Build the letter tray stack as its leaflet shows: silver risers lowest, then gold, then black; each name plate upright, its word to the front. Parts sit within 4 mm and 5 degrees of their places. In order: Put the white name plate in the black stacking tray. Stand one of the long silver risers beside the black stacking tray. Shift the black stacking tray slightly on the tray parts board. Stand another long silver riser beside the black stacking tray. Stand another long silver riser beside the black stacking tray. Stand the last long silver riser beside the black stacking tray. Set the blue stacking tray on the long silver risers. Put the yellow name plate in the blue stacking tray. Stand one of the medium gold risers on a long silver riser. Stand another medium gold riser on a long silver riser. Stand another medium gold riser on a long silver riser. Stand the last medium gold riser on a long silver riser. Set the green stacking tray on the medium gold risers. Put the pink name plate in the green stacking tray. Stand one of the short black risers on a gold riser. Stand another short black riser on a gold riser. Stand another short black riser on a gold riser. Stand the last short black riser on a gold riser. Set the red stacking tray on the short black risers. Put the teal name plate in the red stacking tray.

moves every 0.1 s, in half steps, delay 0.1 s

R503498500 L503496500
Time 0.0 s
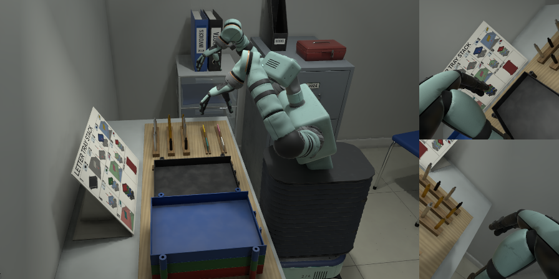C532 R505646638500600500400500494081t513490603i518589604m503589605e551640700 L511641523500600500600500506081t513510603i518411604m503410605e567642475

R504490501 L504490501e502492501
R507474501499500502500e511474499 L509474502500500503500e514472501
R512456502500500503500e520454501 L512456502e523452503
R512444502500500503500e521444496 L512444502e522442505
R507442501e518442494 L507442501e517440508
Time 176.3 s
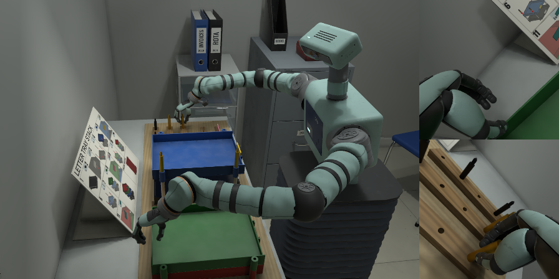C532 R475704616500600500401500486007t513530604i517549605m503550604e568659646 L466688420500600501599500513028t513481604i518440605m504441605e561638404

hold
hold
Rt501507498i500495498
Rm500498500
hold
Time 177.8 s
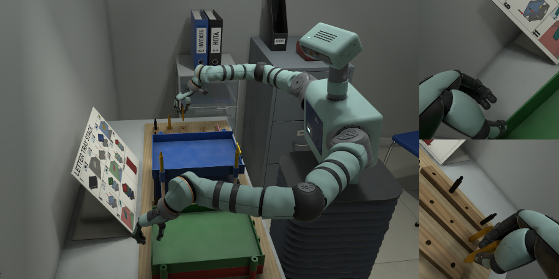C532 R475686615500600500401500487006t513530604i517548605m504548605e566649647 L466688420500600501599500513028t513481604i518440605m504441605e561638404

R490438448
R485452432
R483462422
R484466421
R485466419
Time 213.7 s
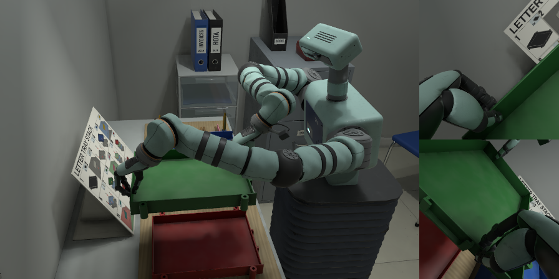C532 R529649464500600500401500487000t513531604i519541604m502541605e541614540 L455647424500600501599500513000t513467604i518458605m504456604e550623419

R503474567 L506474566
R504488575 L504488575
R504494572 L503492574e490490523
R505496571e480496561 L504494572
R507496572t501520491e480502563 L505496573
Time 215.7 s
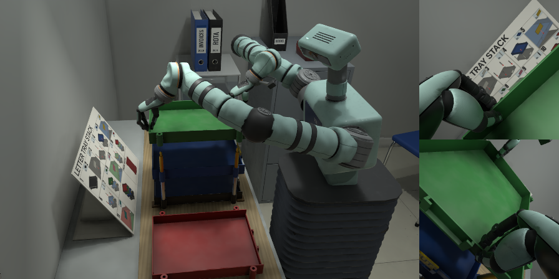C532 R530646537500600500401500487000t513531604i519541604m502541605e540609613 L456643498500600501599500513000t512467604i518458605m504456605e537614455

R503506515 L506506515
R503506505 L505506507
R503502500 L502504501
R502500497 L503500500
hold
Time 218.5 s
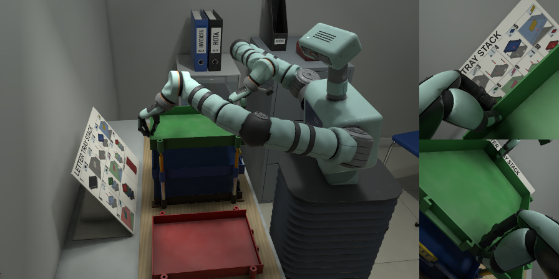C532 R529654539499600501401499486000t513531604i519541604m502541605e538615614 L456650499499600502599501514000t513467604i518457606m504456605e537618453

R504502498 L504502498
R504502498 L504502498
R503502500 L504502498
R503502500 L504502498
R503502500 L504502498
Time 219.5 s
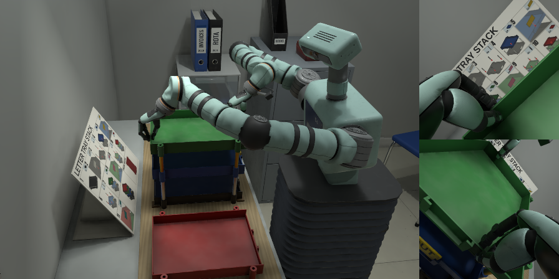C532 R529658538499600501401499486000t513531604i519541604m502541605e537618614 L456655499499600502599501514000t513467604i518457605m504456605e536620452

R503502500 L504500498
R503504500 L503502500
R501496498 L503496500
hold
hold
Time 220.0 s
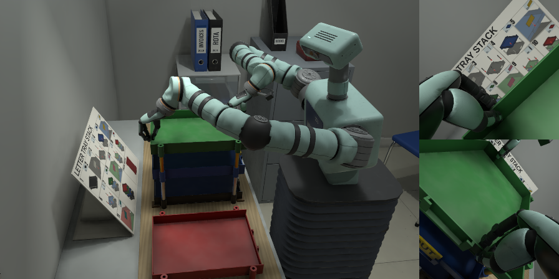C532 R529658538499600501401499486000t513531604i519541604m502541605e537618614 L456655499499600502599501514000t513467604i518457605m504456605e536620452

hold
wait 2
R503498500 L503498500
R502500501
L504500498
R503500500 L503502500
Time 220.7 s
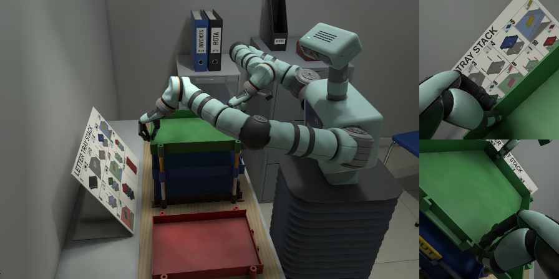C532 R529658539499600501401499486000t513531604i519541604m502541605e537618614 L456655499499600502599501514000t513467604i518457605m504456605e536620452

R501502498
hold
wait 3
R501500498t501511496i498495498m502495497 Lt501490497i499509497m500501500
R501498498t500501500i500499500m500499500 L503498500t500499500i500501500m500501500
R501496498t500499500i500501500m500501500 Lt500501500i500499500m500499500
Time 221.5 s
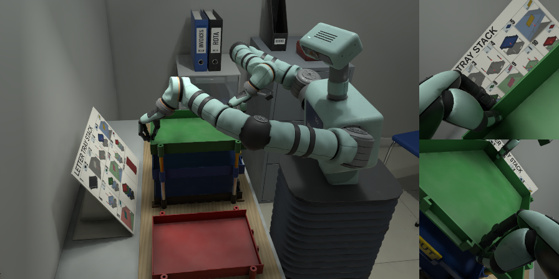C532 R529658538499600501401499486000t513531604i519541604m502541605e537618614 L456655499499600502599501514000t513467604i518457606m504456605e536620452

Rt500499500i501502500m499502500 L503496500t500502500i500496501m500498500
R503496500t500499499i501503499m499503499 Li500497500m500497500
Rt500498500i501503500m499503500 L504496498t500502500i500494501m500497500
Rt500492500i500510501m500512500 Lt500508500i500489499m500492500
Rt500487500i500514501m501513500 Lt500512500i500481498m500488500
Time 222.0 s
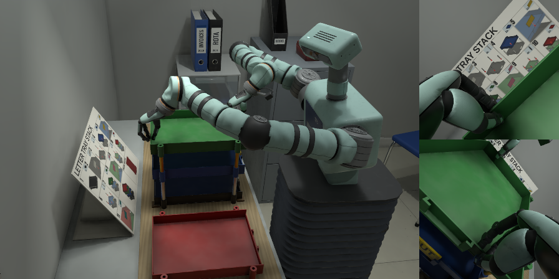C532 R529657539499600501401499486008t513526604i520546604m501546605e537617614 L456655499499600502599501514007t512471604i518453607m504451605e536620452

Rt500491500i499513501m501513500 Lt500510500i500485499m500489500
Rt500497500i498508501m502508501 Li500492499
Ri498504501 Li500499500
R503496500 L503496500
R504488498 L504488501i500501500
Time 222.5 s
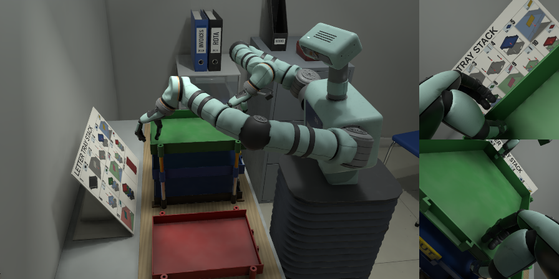C532 R529657539499600501401499486028t513519604i518559606m503559605e537617614 L456655499499600502599501514029t512481604i518440605m504441605e536620452

R504480498 L506480499
R503470500 L504470498
R503462500 L504462498
R502452504 L505456491
R500450510 L506454479
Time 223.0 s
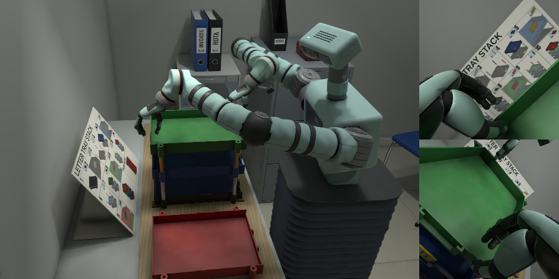C532 R529649539499600501401499486028t513519604i518559606m503560605e540611615 L456646498499600502599501514029t512482604i518440605m504440605e537616453

R494464531e518504532 L509468456
R485480554e525528558 L512486433
R475492573 L512494420
R472498580498502499500 L512496415
R472498583 L513496413
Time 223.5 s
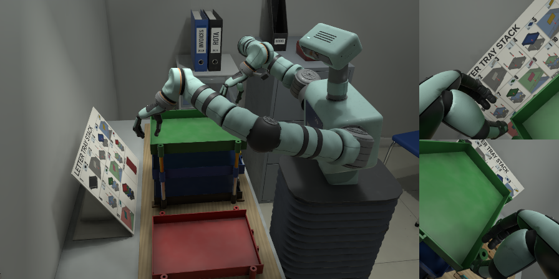C532 R525644552499600501401499486028t513519604i518559606m503560605e547615626 L458642482498600502599501514029t512482604i518440605m504440605e540615442

R475502583 L516498413498502499500
R478510582 L514498412
R482520580e567532554 L511500412
R486536576e572524547 L511504412
R492550568 L511506412
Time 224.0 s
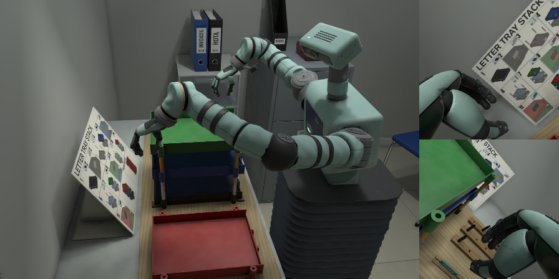C532 R518649577500600500401500486028t513519604i518559606m503560605e570624647 L461643456499600501599501513029t512482604i518440605m504440605e548618423

R499558563 L512518415498500499500
R502564558 L514532419
R502566558 L512544428
R502564558 L510556436
R501564557 L509562443
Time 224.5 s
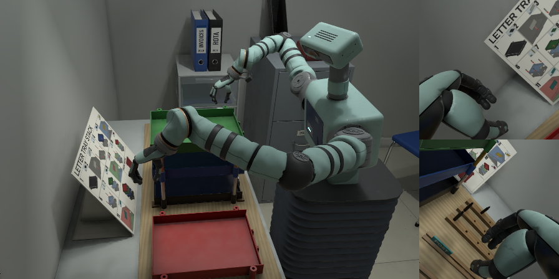C532 R517668594500600500401500486028t513519604i518559606m503560605e592614651 L464654435499600501599501513029t512482604i518440605m504440605e556624412

R501566557 L510564446e520526475
R498564557 L510568449e519526477
R498560557 L511570455
R499564553 L509574463
R499568546 L506576474
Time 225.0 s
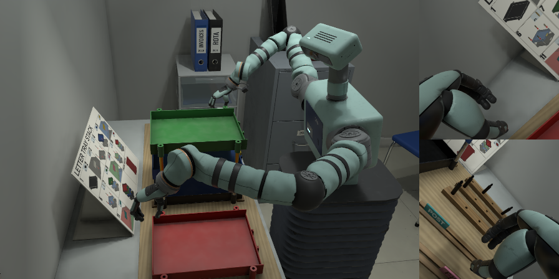C532 R516686609500600500401500486028t513519604i518559606m503560605e596610649 L465674422499600501599500513029t512482604i518440605m504440605e561632405

R502568530 L505574484
R505564517 L505566494
R505556507 L503556500
R506546502 L503546502
R506536499 L503536502
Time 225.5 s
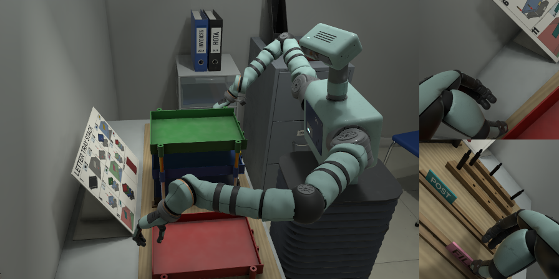C532 R517703614500600500401500486028t513519604i518559606m503560605e592618652 L466691420500600501599500513029t512482604i518440605m504440605e561639404

R504528498 L503528500
R503518500 L502518501
R503512500 L502510501
L503504500
hold
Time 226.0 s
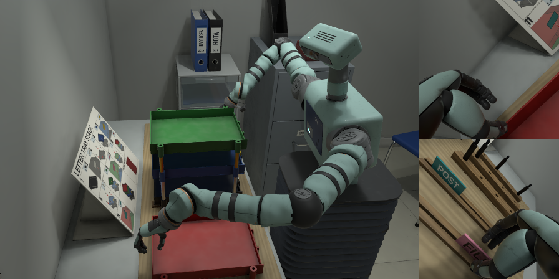C532 R517709614500600500401500486028t513519604i518559606m503560605e590624653 L466697420499600501599500513029t512482604i518440605m504440605e561643404

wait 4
L499496502
hold
hold
hold
R503500500t500505500i500494500m500495500
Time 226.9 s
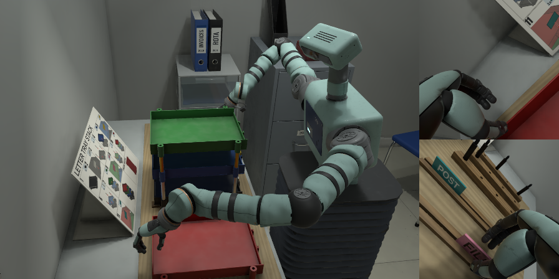C532 R517709614500600500401500487028t513519604i518559606m503560605e590624653 L465697420499600501599501513029t512482604i518440605m504440605e561643405

hold
R501500498i500493500m500494500
R501500498t500504500i500493499m500494499
Ri500493500m500494500
R503498500t500503500i500494500m500495500
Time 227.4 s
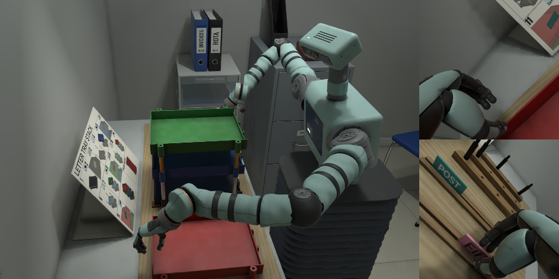C532 R517710614500600500401500487013t513525604i518550605m503551605e590625653 L465697420499600501599501513029t512482604i518440605m504440605e561643405

Rt500504500i500495500m500495500
Rt500504500i500493500m500495500
Rt500504500m500495500
Rt500504500m500495500
Ri500499500
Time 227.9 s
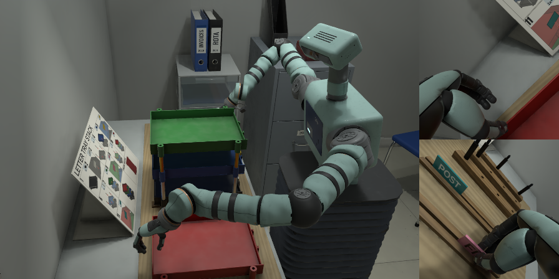C532 R517710614500600500401500487002t513529605i518543606m503544606e590625653 L465697420499600501599501513029t512482604i518440605m504440605e561643405

Rt500504499i499497499m500499499
Rt501508497i499493497m500499498
Rt501512496i499491496m500497498
Rt501511496
Rt501511496i499491497m501496499
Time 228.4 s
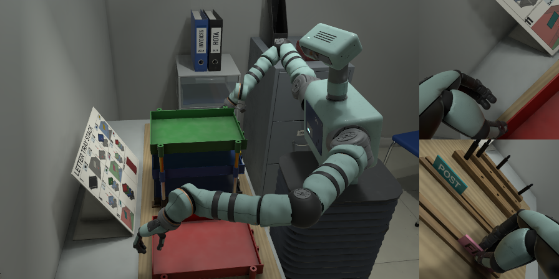C532 R517710614500600500401500487000t513531604i518542605m503543605e590625653 L465697420499600501599501513029t512482604i518440605m504440605e561643405

hold
hold
hold
hold
hold
R503492500
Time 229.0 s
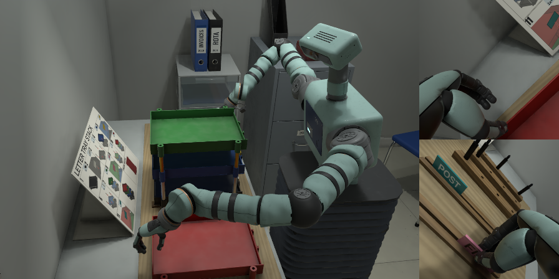C532 R517710614500600500401500487000t513531604i518542605m504542605e590625653 L465697420499600501599501513029t512482604i518440605m504440605e561643405

R503486500
R504478498
R504470498
R504462498
R504456495
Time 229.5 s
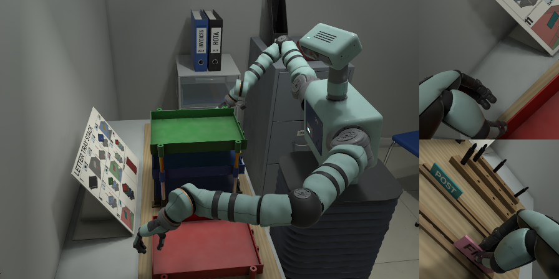C532 R517704613500600500401500487000t513531604i517541605m504543605e592619652 L465697420499600501599501513029t512482604i518440605m504440605e561643405

R503448490
R503440480
R504434470
R502428466
R500424462
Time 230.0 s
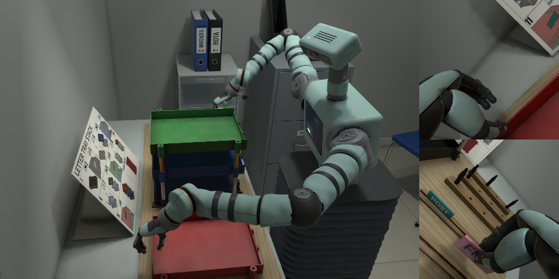C532 R517689608500600500401500487000t513531604i517541605m504543605e595612650 L465697420499600501599501513029t512482604i518440605m504440605e561643405

R498422458
R498420458
R498418460
R504420457
R506424451
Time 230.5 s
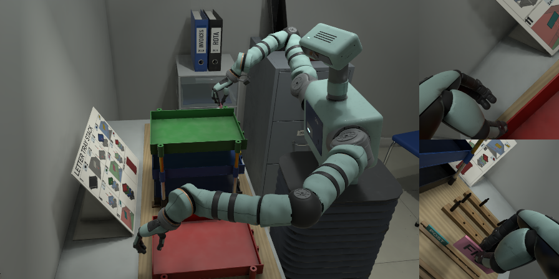C532 R517666595500600501401500487000t513531604i517541605m504543605e594612650 L465697420499600501599501513029t512482604i518440605m504440605e561643405

R507430447e433562510
R506434444e414558498
R507436439
R509440438
R511444435
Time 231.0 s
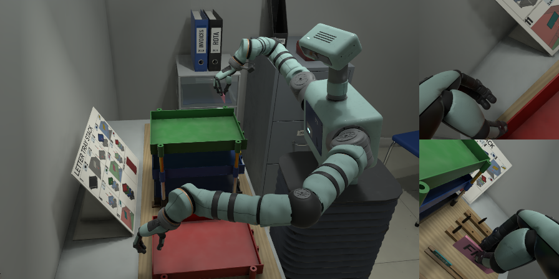C532 R518648579500600500401500487000t513531604i517541605m504543605e572624648 L465697420499600500599501513029t512482604i518440605m504440605e561643405

R515450430
R519462421
R522478418
R526490419
R528498420
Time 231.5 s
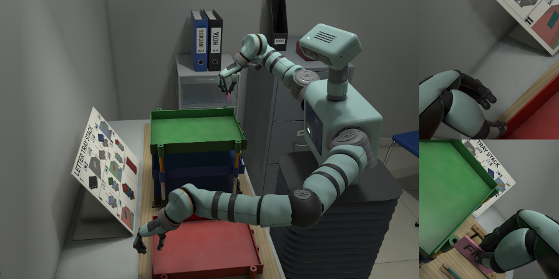C532 R523640557500600501401500487000t513531604i517541605m504543605e552616632 L465697420499600501599501513029t512482604i518440605m504440605e561643405

R528500417
R529500416e448474420
R528498420
R526498429
R523498436
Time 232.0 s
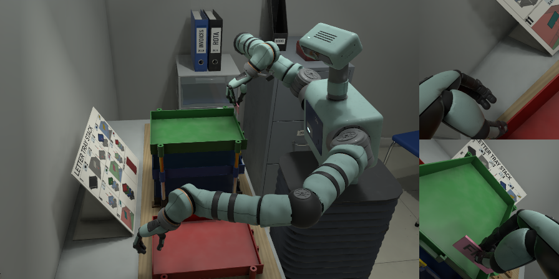C532 R529640537500600501401500487000t513531604i517541605m504543605e541608615 L465697420499600501599500513029t512482604i518440605m504440605e561643405

R521502445
R516512457e480502451
R512520469
R507526485
R504526498
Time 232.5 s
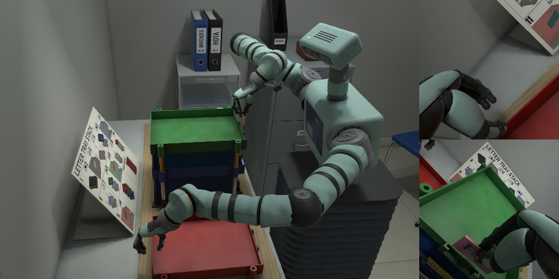C532 R533645524500600501401500487000t513531604i517541605m504543605e536605598 L465697420499600501599500513029t512482604i518440605m504440605e561643405

R502518504
R503510502
R503504502498500499500
R503498502
hold
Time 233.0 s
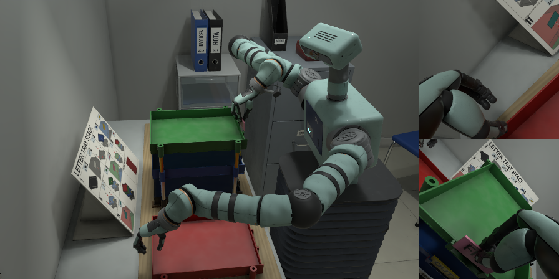C532 R533648524500600500401500487000t513531604i517541605m504543605e535607598 L465697420499600501599501513029t512482604i518440605m504440605e561643405

hold
Rt502512496i499493497
hold
R502498504
R501498506
hold
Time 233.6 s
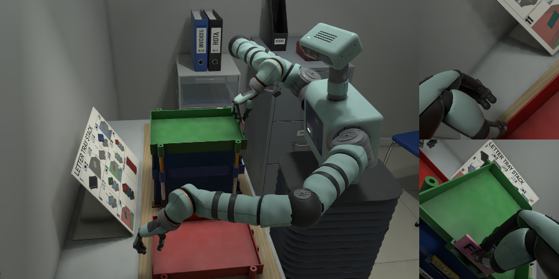C532 R533648524500600500401500487000t513531604i517542605m504543605e535607599 L465697420499600501599501513029t512482604i518440605m504440605e561643405

hold
hold
R504496501501500506500
R504496501498500512500
R504498501499500514500 L503496502
R504498501500502513500
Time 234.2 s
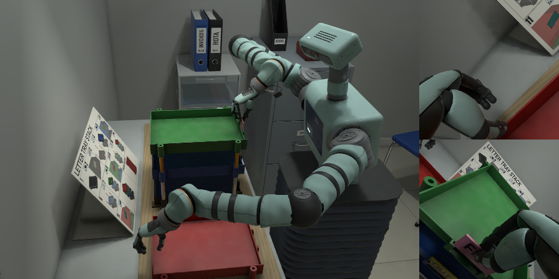C532 R533648524495600499401495487000t513531604i517542605m504543605e535605598 L465697420499600501599501513029t512482604i518440605m504440605e561643405

R504498501500502510500
R504498501498500509500
hold
hold
hold
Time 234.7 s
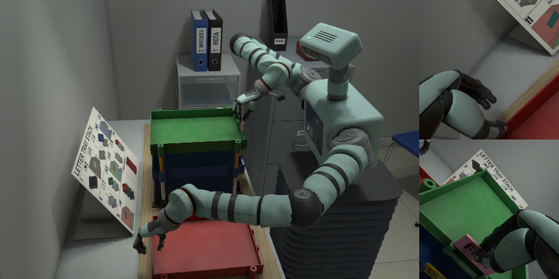C532 R533649524487599499402487487000t513531604i517542605m504543605e536604597 L465697420499600501599501513029t512482604i518440605m504440605e561643405

R503498502502500501500
R502498504
hold
R502498504
R502500504
